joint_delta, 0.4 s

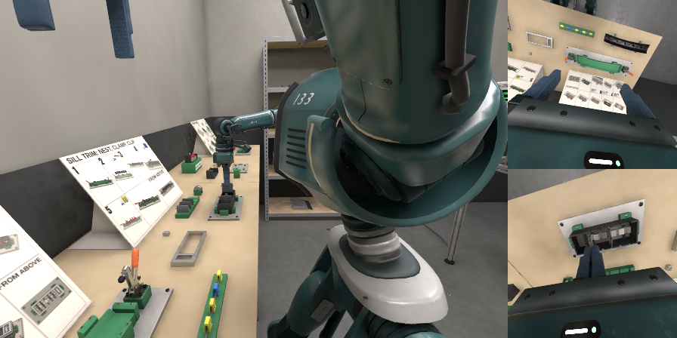R joints 105 91 -113 125 -94 84 -146, 324 -390 99, 0 0 -100, 1 100 0, 2. L joints 141 43 -96 94 131 -115 58, 359 211 456, 0 0 -100, 0 100 0, 110. Torso joints 418. Base. Camera 193 468 386, 3 -96 -27, -100 -2 -2

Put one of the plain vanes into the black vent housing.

R497500499498498496498502
